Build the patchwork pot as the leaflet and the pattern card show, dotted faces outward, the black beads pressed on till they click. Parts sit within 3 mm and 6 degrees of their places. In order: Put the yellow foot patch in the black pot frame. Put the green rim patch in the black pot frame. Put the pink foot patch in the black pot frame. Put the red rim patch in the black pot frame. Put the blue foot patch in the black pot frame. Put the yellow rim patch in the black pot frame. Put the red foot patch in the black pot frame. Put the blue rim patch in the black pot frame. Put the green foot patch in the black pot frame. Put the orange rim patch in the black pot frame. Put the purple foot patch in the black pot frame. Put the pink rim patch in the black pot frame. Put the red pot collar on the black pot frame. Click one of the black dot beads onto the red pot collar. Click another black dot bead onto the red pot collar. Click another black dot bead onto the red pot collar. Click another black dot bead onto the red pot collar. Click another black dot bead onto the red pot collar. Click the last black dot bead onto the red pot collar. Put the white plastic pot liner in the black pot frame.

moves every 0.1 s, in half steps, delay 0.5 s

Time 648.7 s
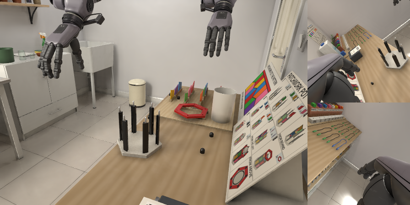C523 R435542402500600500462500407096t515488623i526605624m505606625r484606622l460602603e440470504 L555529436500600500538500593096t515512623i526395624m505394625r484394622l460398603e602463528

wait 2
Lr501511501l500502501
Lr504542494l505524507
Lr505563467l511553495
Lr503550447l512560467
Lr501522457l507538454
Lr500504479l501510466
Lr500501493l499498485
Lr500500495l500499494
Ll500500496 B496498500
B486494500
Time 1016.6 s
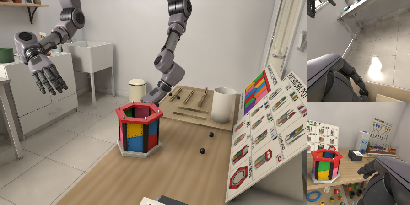C523 R418563422546589499544476413096t515488623i526605624m505606625r484606622l460602603e400506516 L498605450500600500593500538005t515469624i521442626m505457574r489460566l473463559e531493505

Lm500500497r500500497l500500498
hold
Lm500500497r500499498l500499498
L500496500
L500492500
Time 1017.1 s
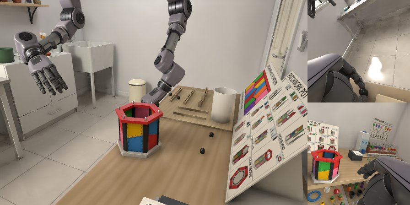C523 R418563422546589499544476413096t515488623i526605624m505606625r484606622l460602603e400506516 L499605450500600500593500538004t515468624i521442625m505456569r489460561l473463556e531493505

L500486500m500499499r500499499l500499499
L500482500
L500476500
L500474502
L498476502
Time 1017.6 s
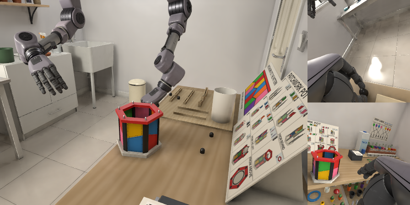C523 R418563422546589499544476413096t515488623i526605624m505606625r484606622l460602603e400506516 L498605450500600500593500538004t515468624i521443625m505456565r488459558l473462553e531493505

L498478500
L500476498
L502474498
L502466502
L500456502
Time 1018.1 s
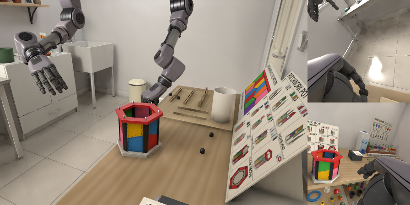C523 R418563422547589499544476413096t515488623i526605624m505606625r484606622l460602603e400506516 L498598450500600500593500538004t515468624i521443625m505455564r488458557l472461552e534489509

L500448502
L500440500
L500438500
L500442498
L500440496500496500500
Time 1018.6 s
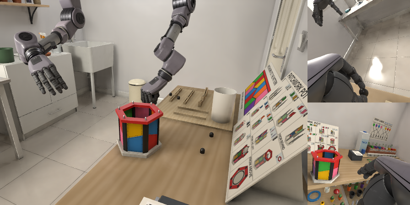C523 R418563422547589499544476413096t515488623i526605624m505606625r484606622l460602603e400506516 L498592450500600500593500538004t515468624i521443625m505455564r488458557l472461552e536486512

L499442492500490500500
L498448480500486500500
L499454466500482500500
L500470452500480500500
L499486442500480500500
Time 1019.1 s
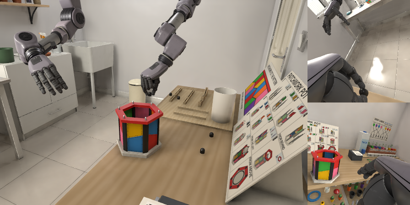C523 R418563422547588499544476413096t515488623i526605624m505606625r484606622l460602603e400506515 L499574450500600501592500538004t515468624i521443625m505455564r488458557l472461552e545476517

L499496440498482500500t502493498
L499498440498482500500
L501500440500480500500
L499500438500480498500
L499500440500480498500
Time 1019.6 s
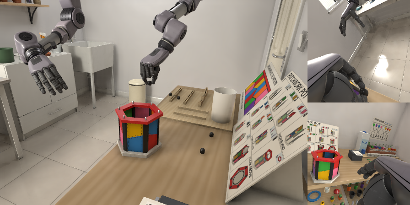C523 R418563422547589499544476413096t515488623i526605624m505606625r484606622l460602603e400506516 L498562441500600501585500552004t515468624i521443625m505455564r488458557l472461552e549475515

L497500442500480500500
L499500442498482500500
L499500440498482498500
L499500440500482498500
L499500436500480500500
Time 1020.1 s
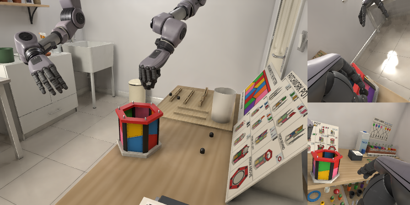C523 R418563422546589498544476413096t515488623i526605624m505606625r484606622l460602603e400506516 L498562426500600501576500565004t515468624i521442625m505455564r488458557l472461552e547481508

L501500436500480500500
L499500436498480500500
L497500438498482498500
L499502438500482498500
L499500442500482500500
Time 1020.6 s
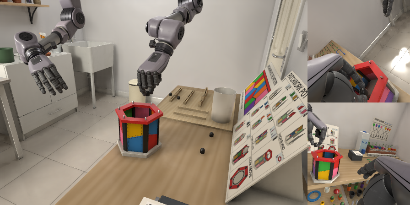C523 R418563422546589498544476413096t515488623i526605624m505606625r484606622l460602603e400506516 L498562408500600501561499579004t515468624i521442625m505455564r488458557l472461552e540491497

L498498448500484500500
L499500462498488498500
L498500472498492498500
L501500486500496500500
L499500494500498500500
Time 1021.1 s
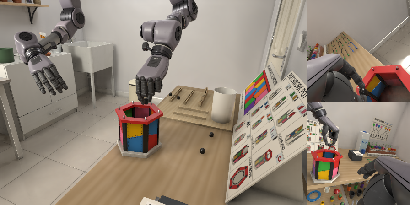C523 R418563422546589498544476413096t515488623i526605624m505606625r484606622l460602603e400506516 L497562392500600501547499588004t515468624i521442625m505455564r488458557l472461552e534497488

hold
hold
hold
L502504500
L502508502500500498500
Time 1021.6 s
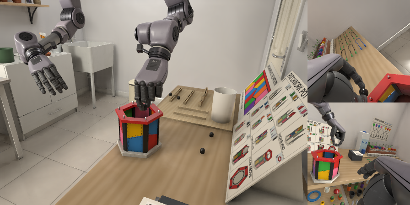C523 R418563422546589498544476413096t515488623i526605624m505606625r484606622l460602603e400506516 L497562382500600501538500592004t515468624i521442625m505455564r488458557l472461552e529500481

L500510502
L500510500498500498500
L502508500498500498500
L502508502500500498500
L502510502500500498500
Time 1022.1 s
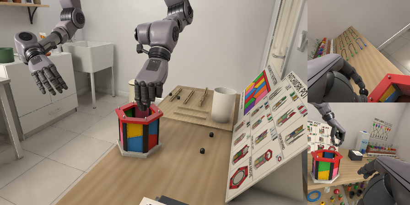C523 R418563422546589499544476413096t515488623i526605624m505606625r484606622l460602603e400506516 L497563382500600500538500593004t515468624i521442625m505455564r488458557l472461552e529500481

L502510500500500498500
L502508500500500498500
L502508500
L500508502
L500508502
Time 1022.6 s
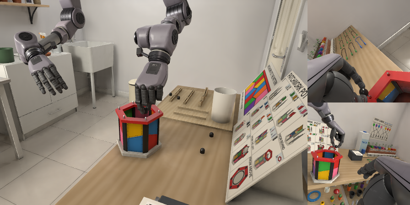C523 R418563422546589499544476413096t515488623i526605624m505606625r484606622l460602603e400506516 L498565383502600500538500593004t515468624i521442625m505455564r488458557l472461552e527500481

hold
hold
Lt503493498i499506498
hold
hold
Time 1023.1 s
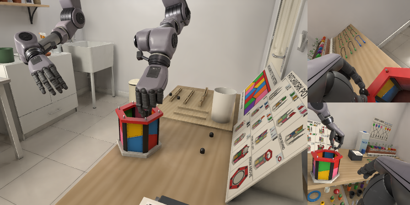C523 R418563422546589499544476413096t515488623i526605624m505606625r484606622l460602603e400506516 L498568383503600500538499593004t515468624i521442625m505455564r488458557l472461552e526501481

L498500500
L498500498
L498500498
hold
L498502500
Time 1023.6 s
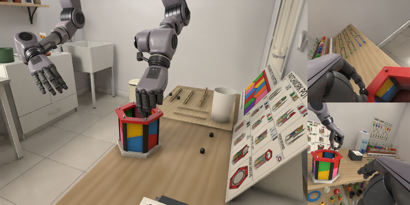C523 R418563422546589499544476413096t515488623i526605624m505606625r484606622l460602603e400506516 L498568383503600500538499593004t516468624i521442625m505455564r488458557l472461552e526501481

L498504500
hold
L500502500
L502504500
L500504500
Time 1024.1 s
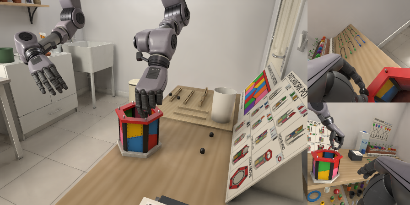C523 R418563422546589499544476413096t515488623i526605624m505606625r484606622l460602603e400506516 L498568383503600500538499593004t516468624i521442626m505455564r488458557l472461552e525501481

L500500500t500493498
hold
hold
hold
hold
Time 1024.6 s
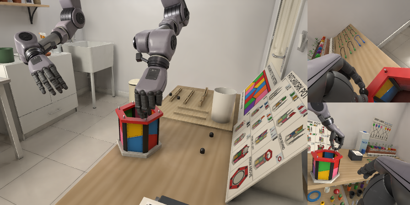C523 R418563422546589498544476413096t515488623i526605624m505606625r484606622l460602603e400506516 L498569382503600499538499593004t516468624i521442625m505455564r488458557l472461552e525501481

hold
hold
hold
hold
hold
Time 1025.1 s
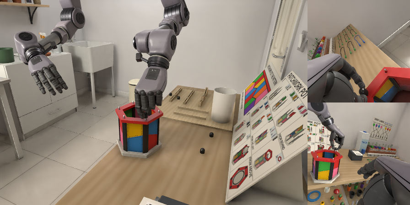C523 R418563422546589499544476413096t515488623i526605624m505606625r484606622l460602603e400506516 L498569383503600500538499593004t515467624i521442625m505455564r488458557l472461552e525501481

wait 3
L502500502
hold
L502500500
hold
L502502498
hold
L500502500
L500504500
hold
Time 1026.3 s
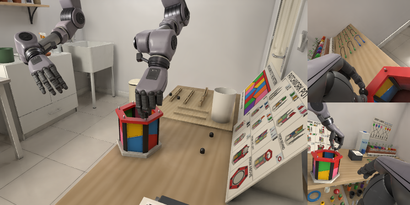C523 R418563422546589499544476413096t515488623i526605624m505606625r484606622l460602603e400506516 L498569383503600500538499593004t515467624i521442626m505455564r488458557l472461552e526501481

L500502500
L500502500
L500502500
L500502500
L500504500
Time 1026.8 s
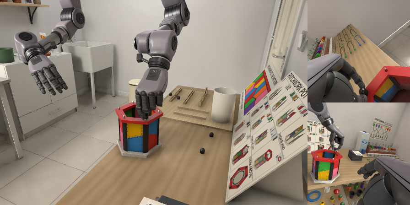C523 R418563422546589499544476413096t515488623i526605624m505606625r484606622l460602603e400506516 L498570383503600500538499593004t515467624i521442625m505455564r488458557l472461552e525501481

Lt503493498
L502502500
L502502500
hold
L500502502
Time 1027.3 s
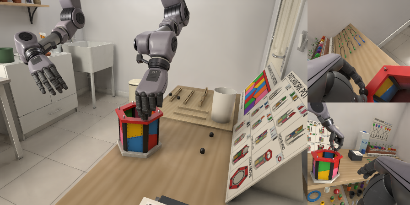C523 R418563422546589499544476413096t515488623i526605624m505606625r484606622l460602603e400506516 L498570383503600500538499593004t515467624i521442625m505455564r488458557l472461552e525501481

hold
L500504500
L500504500
Lt500494499
L500500500
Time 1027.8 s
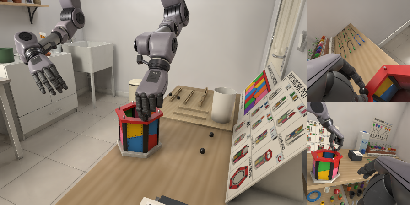C523 R418563422546589499544476413096t515488623i526605624m505606625r484606622l460602603e400506516 L498571383503600500538499593004t516468624i521442626m505455564r488458557l472461552e525501481

hold
hold
hold
hold
hold
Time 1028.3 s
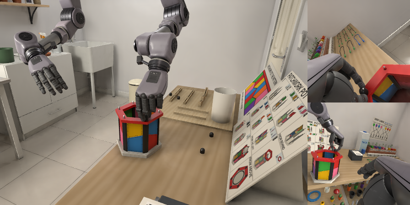C523 R418563422546589499544476413096t515488623i526605624m505606625r484606622l460602603e400506516 L498571383503600500538499593004t516467624i521442626m505455564r488458557l472461552e525501481

hold
hold
hold
L502498500
hold
hold
L500498500
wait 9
Lt501496499i500504499
Lt500499500i500501500
Lt500501500i500499500
L500498500
Lt500501500i500499500
Lt500501500
Lt500504500i500496500
Lt500506500i501493499m500501504r500501504l500501503
Lm500500506r500501505l500501505
Lt500502500m500500506r500501506
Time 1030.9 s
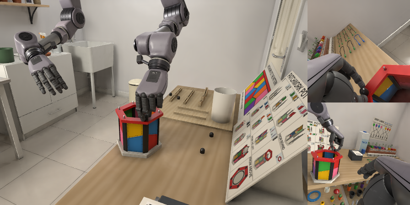C523 R418563422546589499544476413096t515488623i526605624m505606625r484606622l460602603e400506516 L498571383503600500538499593006t515469624i522440626m505455564r488458557l472461552e525501481

Li500499500m500500505r500501505l500501504
Lm500501504
Ll500500502
Lr500500501l500500501
hold
hold
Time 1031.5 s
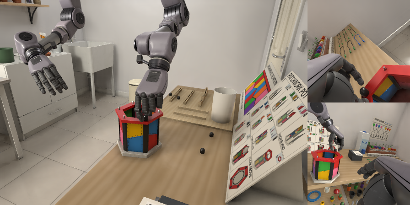C523 R418563422546589499544476413096t515488623i526605624m505606625r484606622l460602603e400506516 L498571383503600500538499593015t515474624i522433625m505456571r489459563l473462557e525501481

L500488500
L500476500
L500472500
L502474502500498500500
L516476503500490500500
L535478505500484500500
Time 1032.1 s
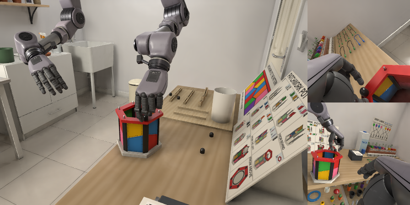C523 R418563422546589499544476413096t515488623i526605624m505606625r484606622l460602603e400506516 L498570383503600500538499593014t515474624i522433625m505457574r489460566l473463559e525501481

L551486508500480502500
L559496509500478502500
L563500509500476500500
L563502509500476500500
L563504511500476500500
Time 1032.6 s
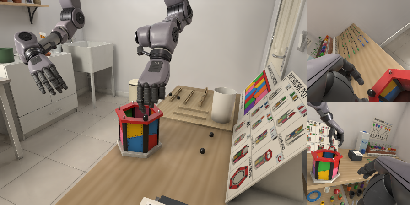C523 R418563422546589499544476413096t515488623i526605624m505606625r484606622l460602603e400506516 L501563383503600500533499594014t515474624i522433625m505457574r489460566l473463559e529500482

L565504510500476502500
L561502509500476502500
L563502509500476500500
L563502511500476500500
L563502511498476500500
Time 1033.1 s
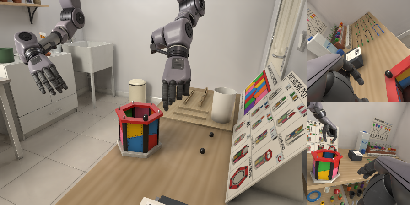C523 R418563422547589499544476413096t515488623i526605624m505606625r484606622l460602603e400506516 L517562386502600500512499599014t515474624i522433625m505457574r489460566l473463559e542493484

L563510511498476500500
L559520509500476500500
L543536506500478500500
L528550502500482500500
L512560501500490500500
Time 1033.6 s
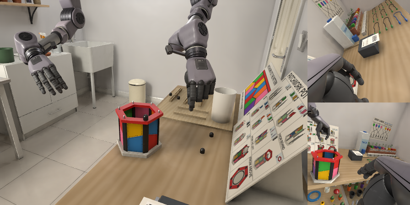C523 R418563422547588499544476413096t515488623i526605624m505606625r484606622l460602603e400506516 L536563388500600500487500599014t515474624i522433625m505457574r489460566l473463559e555482484

L504562498500496500500
L500562500
L500562500
L500556502
L502550502
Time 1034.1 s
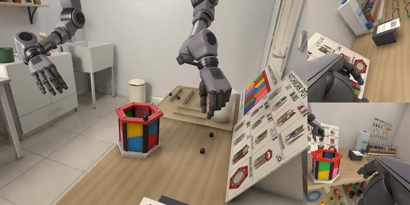C523 R418563422546589499544476413096t515488623i526605624m505606625r484606622l460602603e400506516 L546572390500600500470499596014t515474624i522433625m505457574r489460566l473463559e554484484

L502540502
L500530500
L500516500
L500504500
hold
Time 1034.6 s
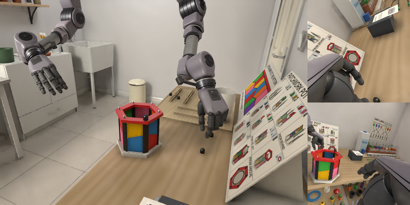C523 R418563422546589498544476413096t515488623i526605624m505606625r484606622l460602603e400506516 L546588390499600501470499595014t515474624i522433625m505457574r489460566l473463559e541494480

hold
L500500500
L500504500
L500508502
L500510500
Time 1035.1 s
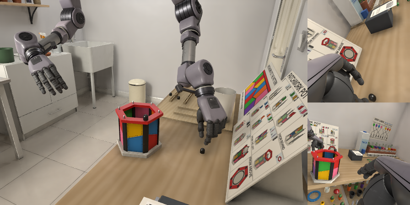C523 R418563422546589499544476413096t515488623i526605624m505606625r484606622l460602603e400506516 L546594390500600500470500595014t515474624i522433625m505457574r489460566l473463559e537496477

L500510500
L500510500
L500510502
L502512500
L500512500
L500510500
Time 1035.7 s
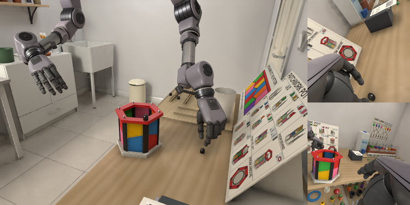C523 R418563422546589498544476413096t515488623i526605624m505606625r484606622l460602603e400506516 L546596390500600500470500595014t515474624i522433625m505457574r489460566l473463559e535497476

L500510502
L500510500
L500508498
L500508498
L500508500
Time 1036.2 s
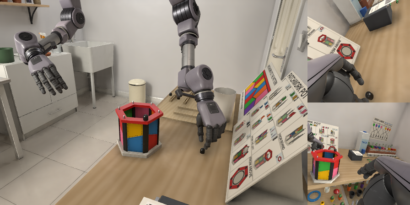C523 R418563422546589498544476413096t515488623i526605624m505606625r484606622l460602603e400506516 L547599390500600500470499595014t515474624i522433625m505457574r489460566l473463559e533498474

L500508500
L502508500
L502508498
L500508500
L500508500
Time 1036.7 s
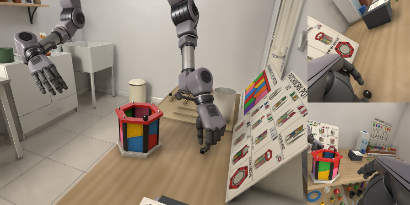C523 R418563422546589499544476413096t515488623i526605624m505606625r484606622l460602603e400506516 L547601390500600500470499595014t515474624i522433625m505457574r489460566l473463559e532499472

L500508500
L500506500e507496487
L500506500e511494489
L500504500500500500500e509496491
L500504500e509496493
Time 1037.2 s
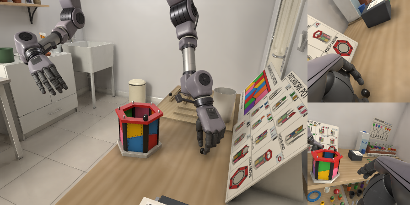C523 R418563422546589498544476413096t515488623i526605624m505606625r484606622l460602603e400506516 L547603390500600500470499595014t515474624i522433625m505457574r489460566l473463559e531499470

L500502502e508496495
hold
hold
hold
Lt500498500i500501500
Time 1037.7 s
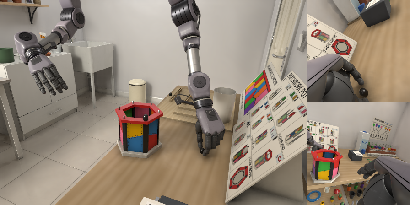C523 R418563422546589498544476413096t515488623i526605624m505606625r484606622l460602603e400506515 L546605390500600500470500595014t515474624i522433625m505457574r489460566l473463559e532499467

Lt500495500i500504500
hold
Lt500495500i500504500
Lt500496500i500504500
Lt500496500i500504500
Lt500496500i500504500
Lt500499500i500501500
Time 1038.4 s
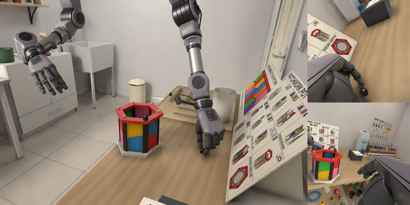C523 R418563422546589499544476413096t515488623i526605624m505606625r484606622l460602603e400506515 L547605390500600500470500595012t515472624i522434625m505457574r489460566l473463559e533498467

Lt501495498i500505498m500500499r500500499l500500499
Lt501493497i500507497m500500497r500500497l500500497
Lt501492498i500508498
Lm500500497r500500497
Lm500500497r500500497l500500498
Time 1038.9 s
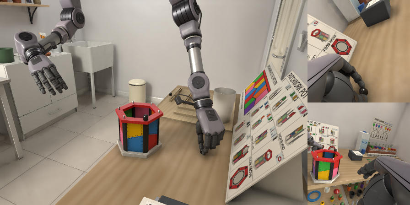C523 R418563422546589499544476413096t515488623i526605624m505606625r484606622l460602603e400506516 L547605390500600500470500595004t515467625i522439626m505457574r489460566l473463559e533498467

Lm500500497l500500498
Lm500500497r500500497l500500498
hold
Lm500500497r500499498l500499498
L500500498
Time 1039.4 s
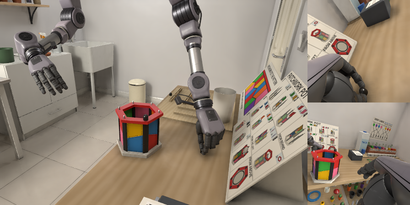C523 R418563422546589499544476413096t515488623i526605624m505606625r484606622l460602603e400506516 L547605390500600500470500595002t514466624i522440626m505457570r489460562l473463556e533498467

L499492494498500500500e493504509
L502488496m500499499r500499499l500499499e488508519
L500486502e492504525
L500484504
L500478502
L498472502502500498500
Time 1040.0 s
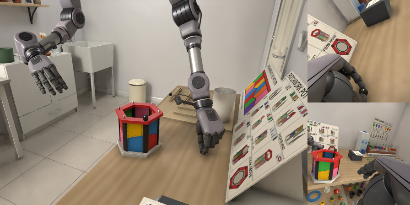C523 R418563422546589499544476413096t515488623i526605624m505606625r484606622l460602603e400506515 L547605390500600500470500595002t514466624i522440626m505457565r488459558l473462553e533498467

L498474502
L500478500
L502478500
L500476500
L500468500
